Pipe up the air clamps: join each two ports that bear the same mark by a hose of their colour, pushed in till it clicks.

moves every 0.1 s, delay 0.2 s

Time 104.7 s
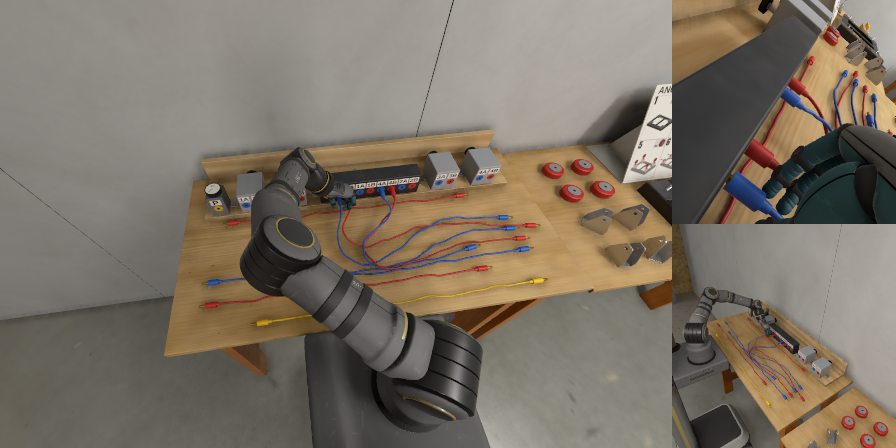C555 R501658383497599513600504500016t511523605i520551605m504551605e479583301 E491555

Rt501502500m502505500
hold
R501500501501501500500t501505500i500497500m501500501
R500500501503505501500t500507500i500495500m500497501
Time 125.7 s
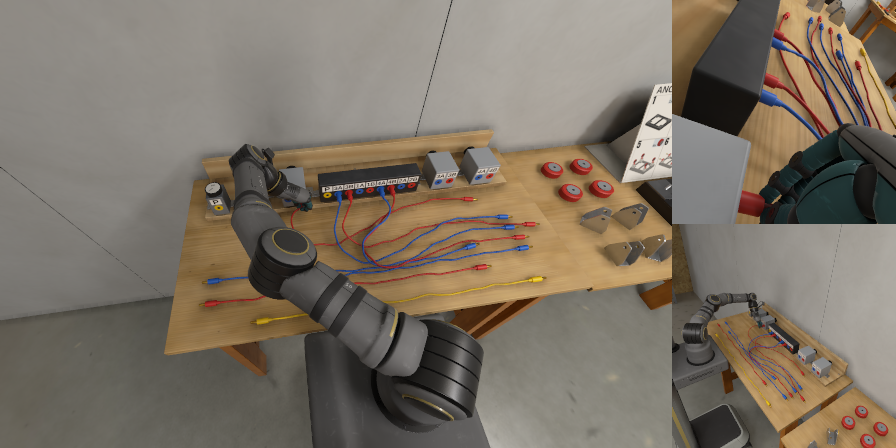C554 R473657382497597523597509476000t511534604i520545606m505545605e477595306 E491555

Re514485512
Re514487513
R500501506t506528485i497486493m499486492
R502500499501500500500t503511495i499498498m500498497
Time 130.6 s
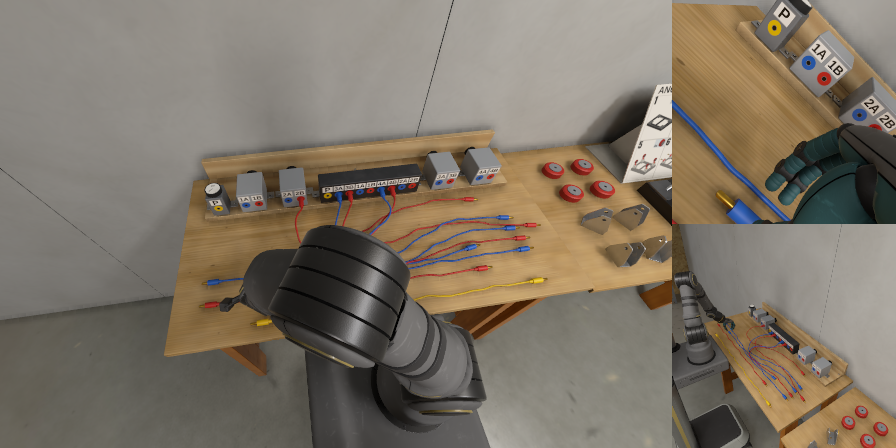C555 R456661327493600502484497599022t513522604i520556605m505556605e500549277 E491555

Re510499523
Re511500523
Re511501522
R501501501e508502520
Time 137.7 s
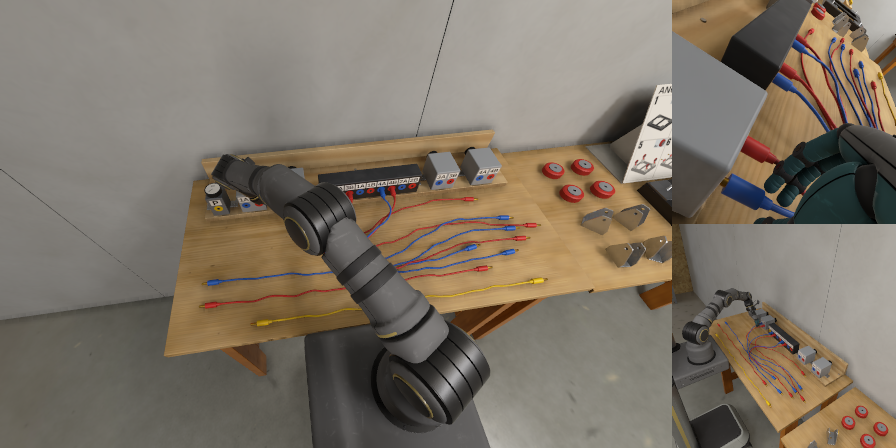C555 R465658377496599517600505494017t512524604i520554605m505555605e492583316 E491555

hold
hold
hold
R501498499503505502500t500502500i500498500m500498500
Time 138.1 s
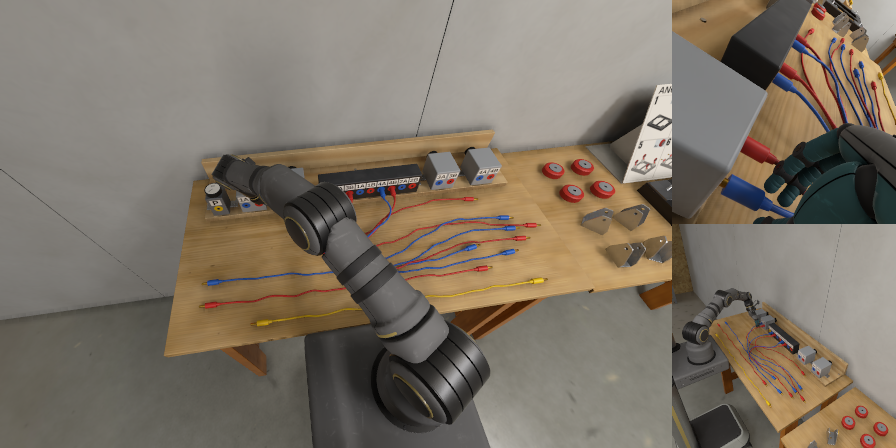C555 R465658377496599517600505494018t513524604i520554605m505555605e492583316 E491555

R501497498506510503500t500505500i500496500m500495500e503495500
R501497498509513504500
R501499498510513504500t500504500i500496500m500495500
R501500499507509503500t500504500i500496500m500495500
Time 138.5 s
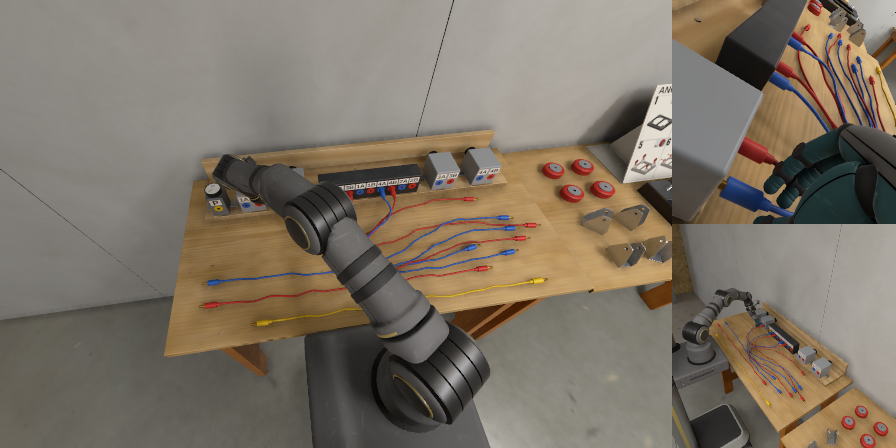C555 R465658377496598521599507487012t513527604i520552605m505552605e493582316 E491555

Rt500504500i500496500m500495500
Rt500499500i500495500m500494499
R501499501t500499500i500495500m500493499
Ri499495500m500493499
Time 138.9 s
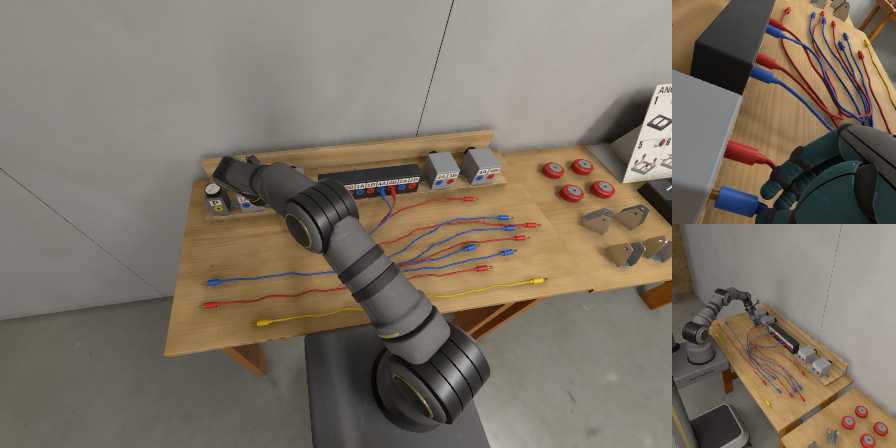C555 R465657376495596529597511478005t512530605i520547605m505548606e493580315 E491555

R500499502500501500500i499495499m500498499
R500500504i500495499
R499500505t501509497i499497499m499494497
R499500507t501510497
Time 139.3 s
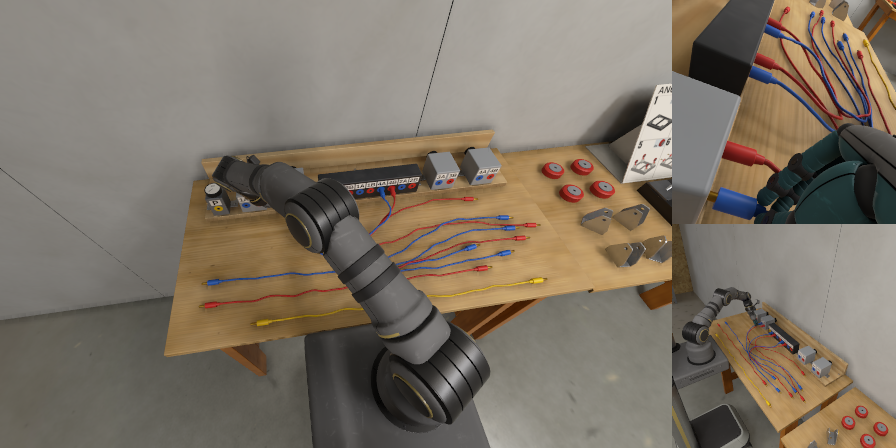C555 R465657377495596529597511478004t512528605i520542605m506546606e492581316 E491555

R499500510
R499500512
R499500515m500493497
R498500516i500497499
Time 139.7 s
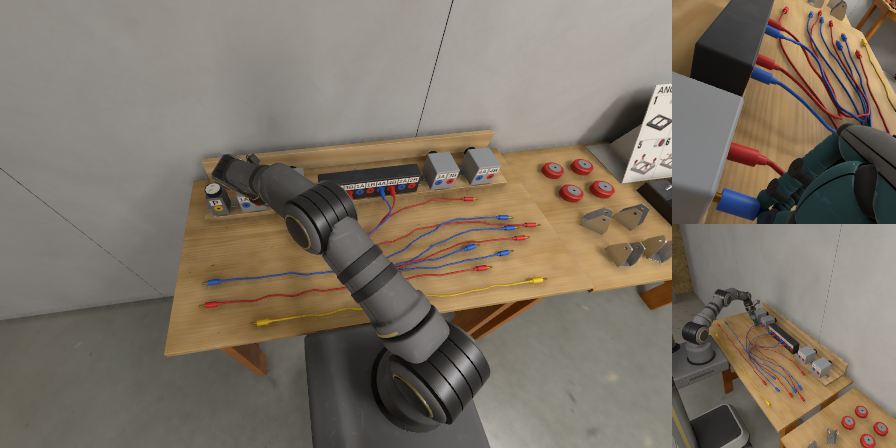C555 R464657378496596528597511477001t511530604i519541605m505545606e492583317 E491555

R498501517
hold
hold
hold
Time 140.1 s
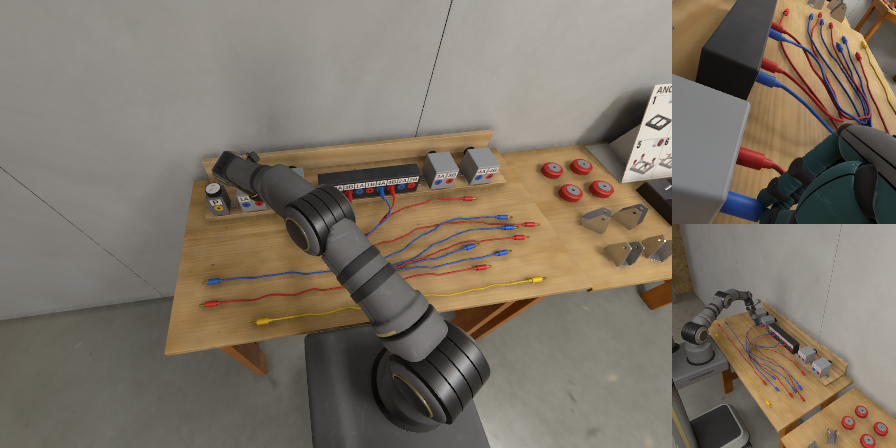C555 R464657381496596528597511477000t507533603i520542605m506546607e491586318 E491555

hold
R500502502i499498499m499493497
R502500499500500500500t508499501i500505500m500499498
R502500498t508493502i500510501m500506499
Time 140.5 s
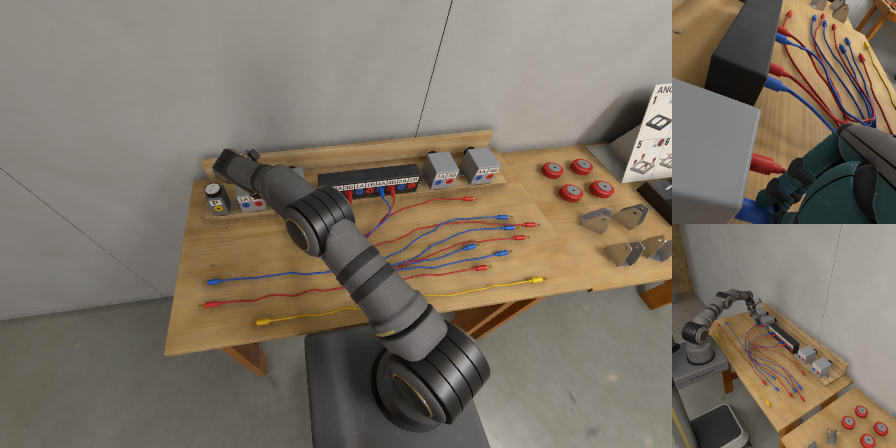C555 R464656381496596528597511477000t505534603i520541605m506546607e491586318 E491555

R501500498t507491502i501514501m500508499
R501502495t507490502i501512499m500508500
R501504491500500501500t505492501i500507499m500504500
R501503491t501498500i500502500
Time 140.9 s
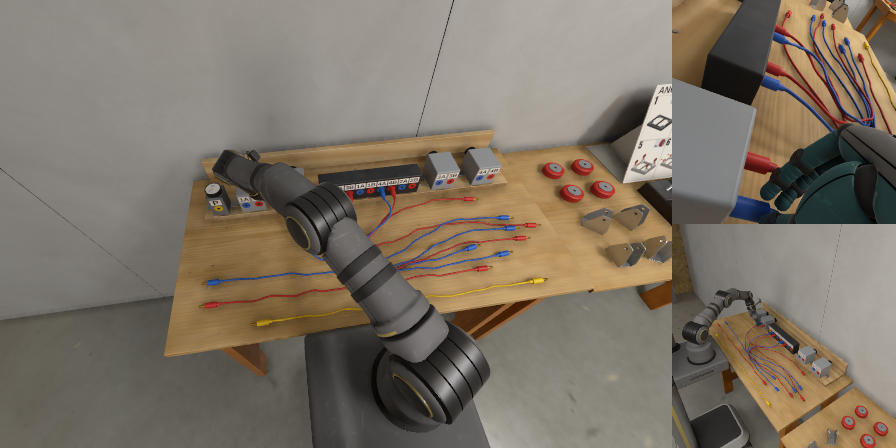C555 R465656380496596529597511477012t511527604i520551606m506552605e492584317 E491555

R501501494
R501500498500500500500i500499500
Rt499501500
Rm499501500
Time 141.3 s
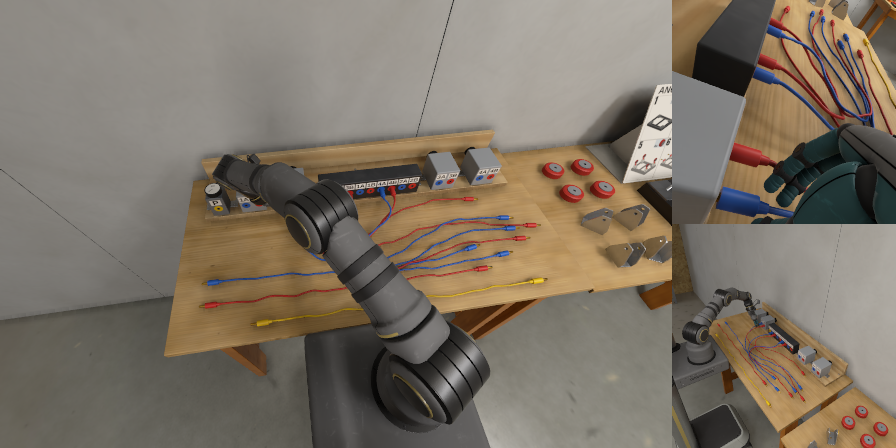C555 R465657377495596529597511477018t513523605i520554606m506554605e493581316 E491555

Rt500503500i500496500m499497500
R501501500500499500500t500506500i500494500m500495500
R501502500i500494500
R500502500t500505500i500494500m500495500
Rt500505500i500494500m500495500
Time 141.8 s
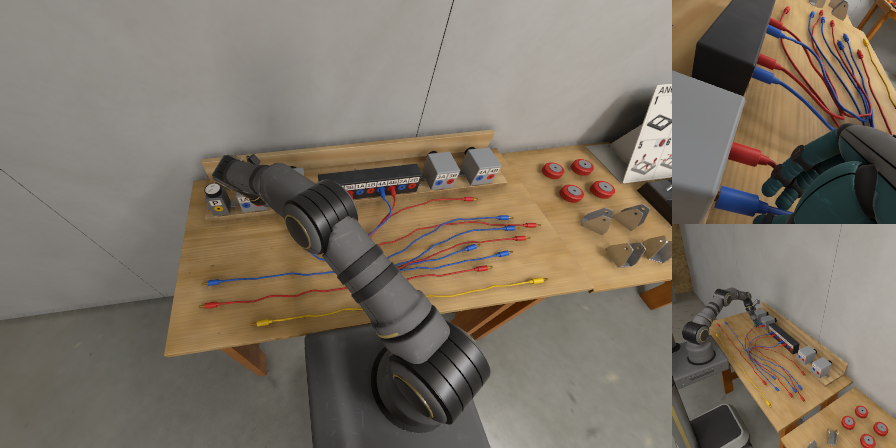C555 R465658377496596529597511478009t513528605i520549606m505550605e492581316 E491555

Rt500501500i500494500m500495500
Ri499494499m500494500
Rt500502499i499497499m500497499
R500501501t501516495i497492497m499493496
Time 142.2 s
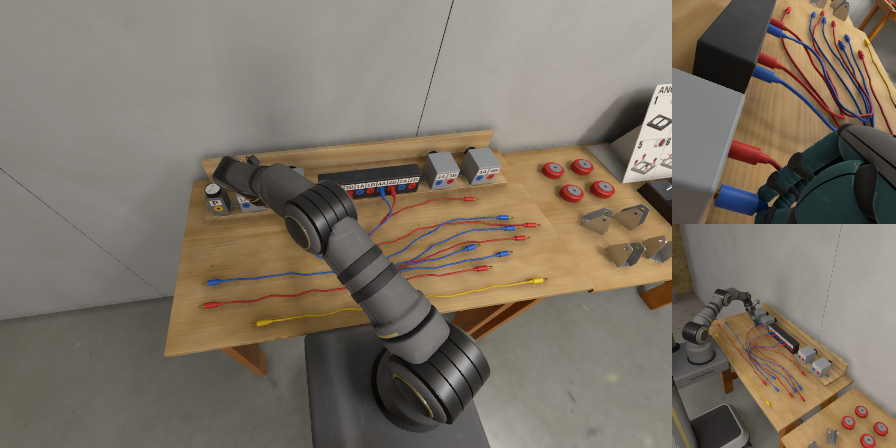C555 R465658377496596529597511478004t513529605i521544606m506547606e492581316 E491555

Rt503529488i496486494m499487493
R500501502t505537480i495482491m498483490
R500501503500501500500
R499500505i498480490
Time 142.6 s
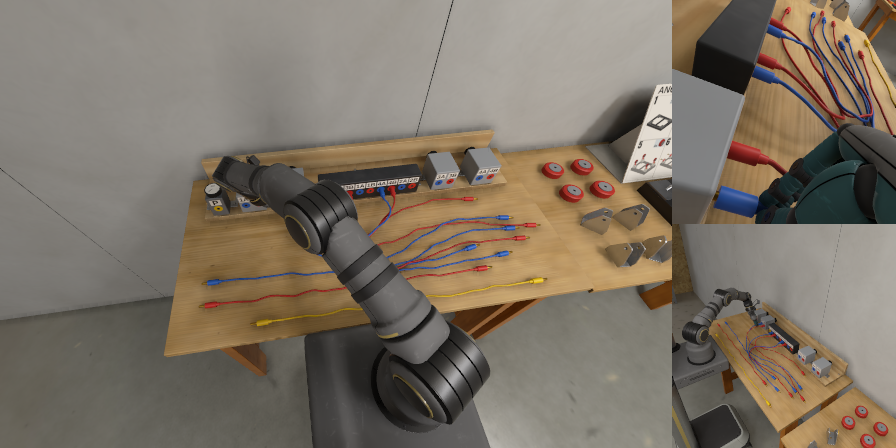C555 R465658377496596529597511478001t513530605i516543606m507544605e492581316 E491555

R499500507i496480490
R499500509
R499500511
R499500513
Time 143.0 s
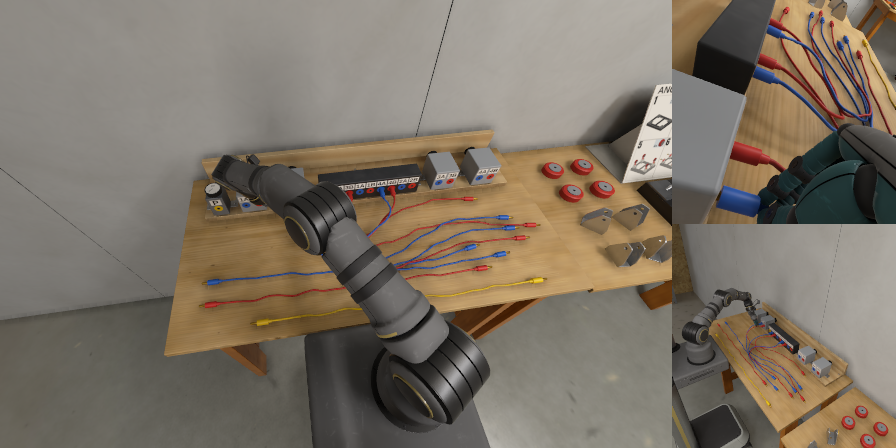C555 R464658378496596528597511477000t512532605i520543606m506545605e492583317 E491555

R499501515t506535480
R499501516
R499502514
hold
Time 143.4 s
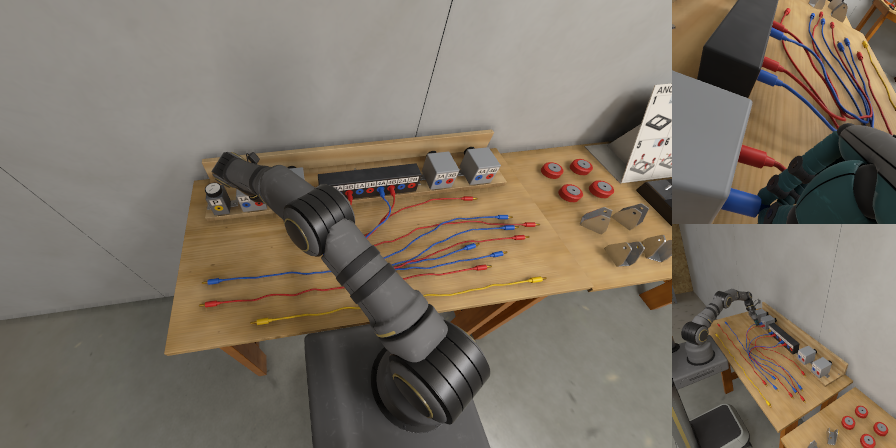C555 R464658380497596528597510477000t511532605i520544606m506545605e491586318 E491555

R499502512
hold
hold
R501501504t506534481i495480490
R503500497500500500500t504525488i497487494m499491495
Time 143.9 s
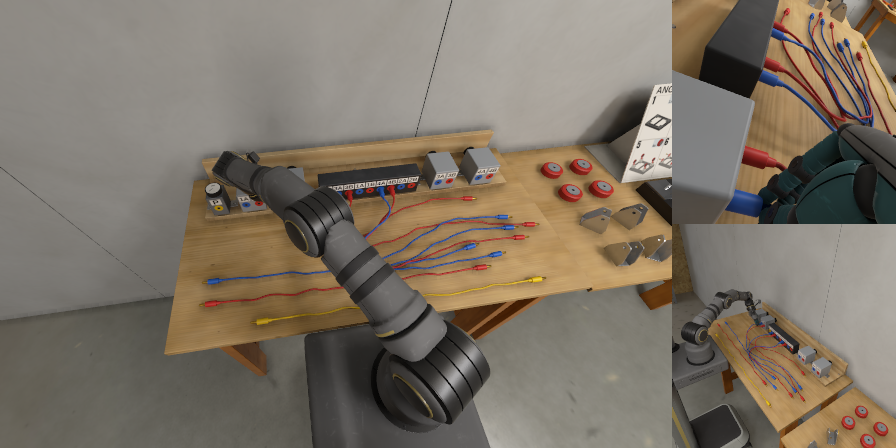C554 R464657381497596528597510477000t511533604i520544606m506545605e491587319 E491555

R504500496t502505497i500501499m499503499
R505499497t501491499i500513500m499511500
R504497498t500489500i498514500m499511501
R504494498t501489500i499512499m500510501
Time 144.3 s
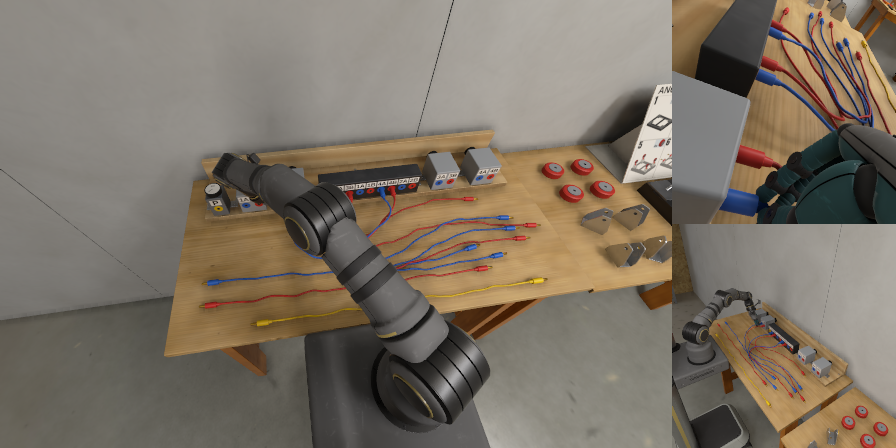C555 R465657378497596528597510477005t512530604i521547606m505549604e492583316 E491555

R502488498t500495501i499504500m500508501
R501482496500499500500t500499500
R500478490499491500500i500499500
R498478482498483499500m500499500
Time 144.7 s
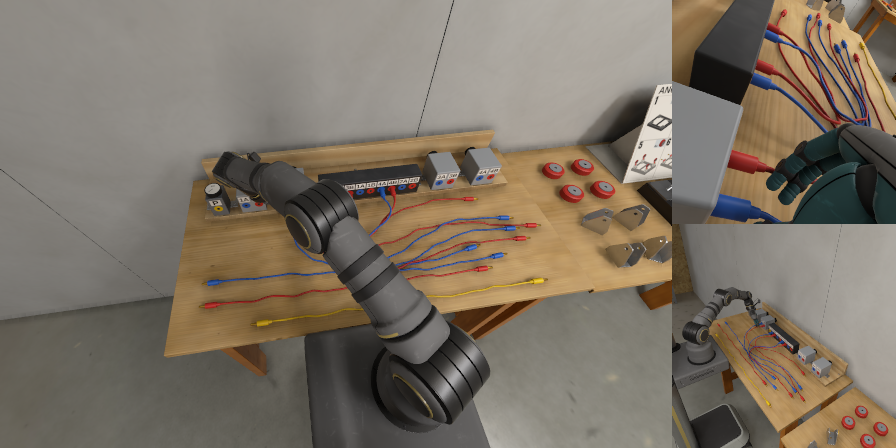C555 R466654377496596528597510477025t513521605i520557606m505559605e493580315 E491555

R495483474497474499500m500497500e512462481
R493488469497469498500m500497500e513463479
R492493467496467498500
R492496466497466497500
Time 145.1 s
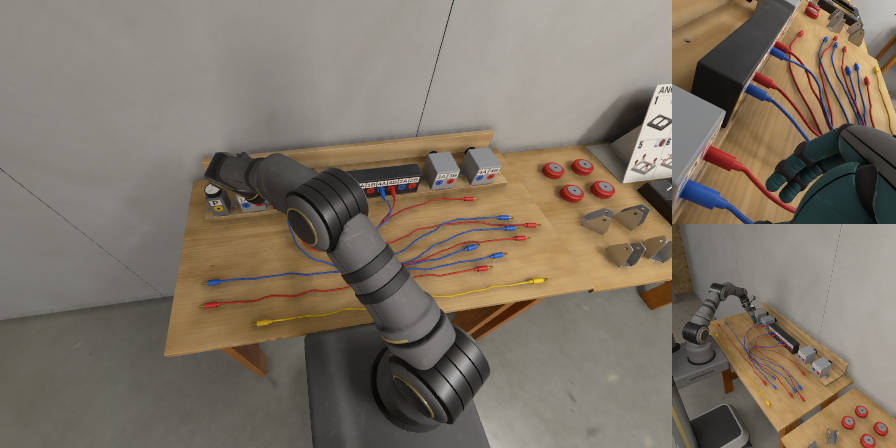C555 R464648369491597524600509502023t513522604i520556605m505558605e496568309 E491555

R491498466497466497500
R491498466497466496500
R490498466497466496500
R491498467498466496500
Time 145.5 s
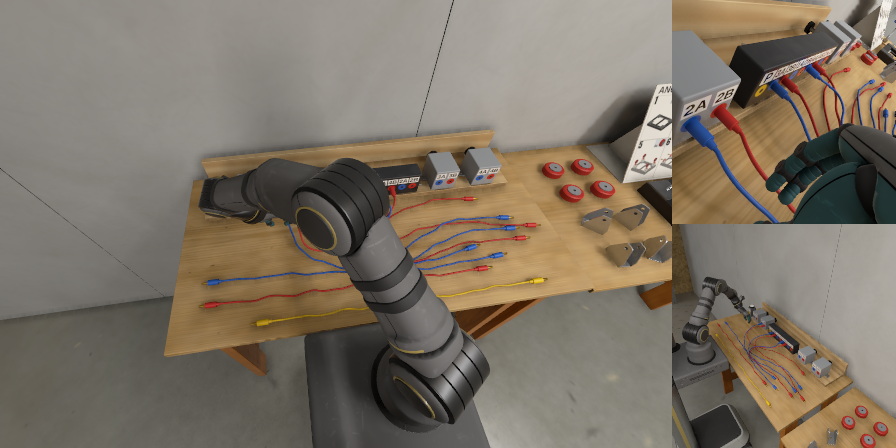C555 R460647357487598515590506542022t513522604i520556605m505557605e500558301 E491555

R491499467498466496500
R491499466499466496500
R490499466499466496500
R490498466500466496500
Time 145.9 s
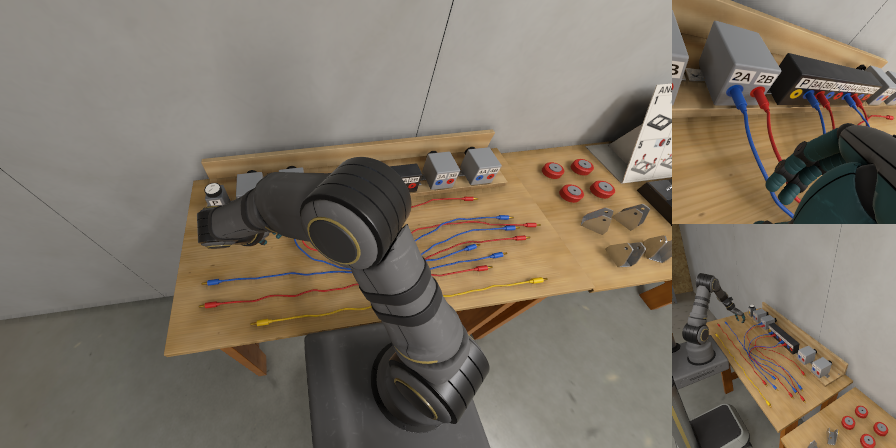C555 R457647345487599508566503575022t513522604i520556605m505557605e504552294 E491555

R490498466500466496500
R490498466500466496500
R490499466501466496500
R491499466501467496500
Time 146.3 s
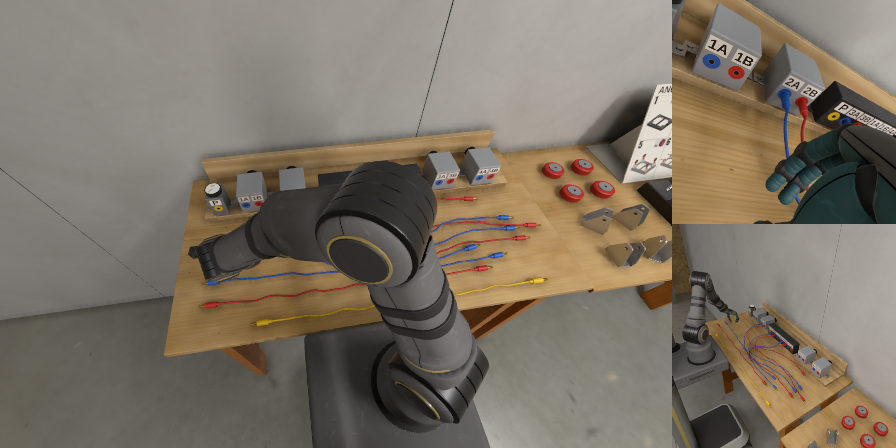C555 R453646333490599503530500595022t513522604i520556605m505557605e508547288 E491555

R491499467502469497500
R491499470501473497500
R494499480501482499500
R497499490500491499500
